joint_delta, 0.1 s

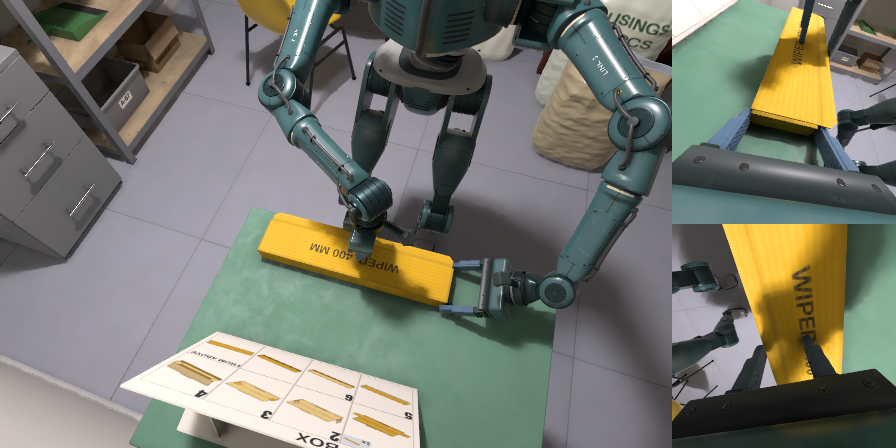R joints 70 4 -76 63 68 -97 -37, 507 -2 51, -8 -6 -100, 99 6 -8, 51. L joints 89 36 -144 61 -161 -57 53, 533 196 18, 6 -84 -53, -100 -7 0, 87. Torso joints 386. Base. Camera 906 110 871, -45 -20 -87, -34 94 -4

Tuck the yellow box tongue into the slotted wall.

R499496499487498505492501 L493494503484500485497499 B500500500
